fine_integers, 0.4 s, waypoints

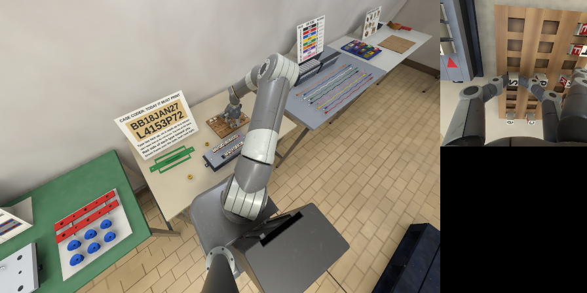R 571 -308 47, 1 0 -100, 99 13 1, 15, tips 0 -20 175, 30 117 164, 0 18 177, -30 118 162. Base. Camera 0 122 872, 46 -26 -85, -50 -87 0
57085,-30842,4677,20659,23592,154,1503,0,-2044,17492,3035,11682,16369,0,1789,17700,-3034,11835,16199,0,0,0

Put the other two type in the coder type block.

56885,-30581,8809,20654,23586,159,48,0,-1296,17193,3034,10727,17027,0,506,17217,-3034,10603,17018,-6,-2,0
